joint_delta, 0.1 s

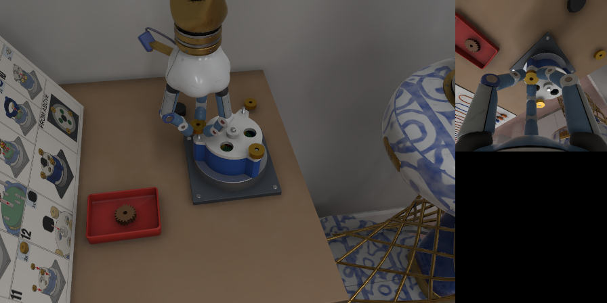R joints 40 45 47 104 -43 51 -170, 519 -43 113, -1 -1 -100, -95 -31 1, 20, tips 0 -18 146, 17 9 146, -14 9 146. Torso joints 572. Base. Camera 568 404 565, -14 -64 -75, -99 16 5

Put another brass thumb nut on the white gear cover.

R510509518506475501522485t500506497i491495496m509496496 B500500500
